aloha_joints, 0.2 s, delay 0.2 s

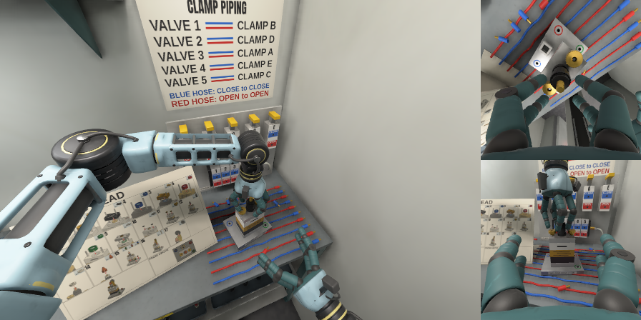R joints -38 37 -22 135 8 9 94, 357 -65 1011, 77 64 7, 64 -77 0, 112, tips 19 -66 131, 19 66 131, -19 66 131, -19 -66 131. L joints 97 22 -99 93 -83 84 -32, 463 38 1024, 0 0 -100, -21 -98 0, 40, tips 18 28 131, 19 -28 131, -19 -27 131, -19 27 131. Torso joints 757. Base. Camera 137 13 1469, 77 12 -62, 16 -99 0
[1.701, 0.384, -1.725, 1.624, -1.455, 1.463, -0.562, 0.36, 0.018, 0.028, 0.131, 0.019, -0.028, 0.131, -0.019, -0.027, 0.131, -0.019, 0.027, 0.131, -0.670, 0.640, -0.377, 2.352, 0.133, 0.159, 1.646, 1.00, 0.019, -0.066, 0.131, 0.019, 0.066, 0.131, -0.019, 0.066, 0.131, -0.019, -0.066, 0.131, 0.757, 0.000, 0.000, 0.000]

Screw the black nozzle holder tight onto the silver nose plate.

[1.714, 0.309, -1.745, 1.547, -1.430, 1.449, 0.476, 0.36, 0.018, 0.028, 0.131, 0.019, -0.028, 0.131, -0.019, -0.027, 0.131, -0.019, 0.027, 0.131, -0.670, 0.640, -0.376, 2.353, 0.133, 0.159, 1.647, 1.00, 0.019, -0.066, 0.131, 0.019, 0.066, 0.131, -0.019, 0.066, 0.131, -0.019, -0.066, 0.131, 0.757, 0.000, 0.000, 0.000]
